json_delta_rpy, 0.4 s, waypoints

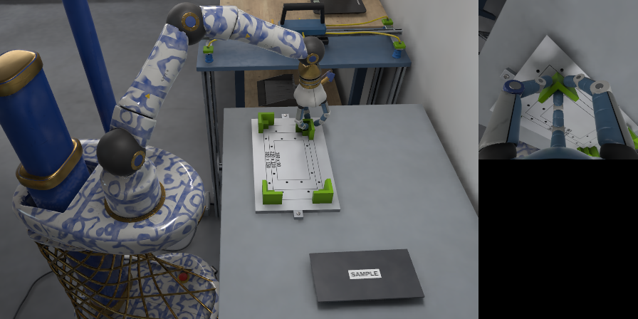R 456 393 39, 8 7 -99, 49 -87 -3, 22, tips 0 -19 145, 16 9 145, -16 9 145. Base. Camera 541 -614 884, -21 67 -71, 96 28 -2

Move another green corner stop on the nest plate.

{"arm": {"position": {"x": -4.3, "y": -0.4, "z": 32.1}, "rotation": {"roll": -0.6, "pitch": -0.3, "yaw": 2.5}, "grip": 0.38, "thumb": {"thumb_x": 0.0, "thumb_y": -15.0, "thumb_z": 1.0}, "index": {"index_x": 13.7, "index_y": 7.7, "index_z": 2.1}, "middle": {"middle_x": -14.3, "middle_y": 7.7, "middle_z": 2.2}}, "base": {"forward": 0.1, "left": -0.1, "turn_left": 0.0}}
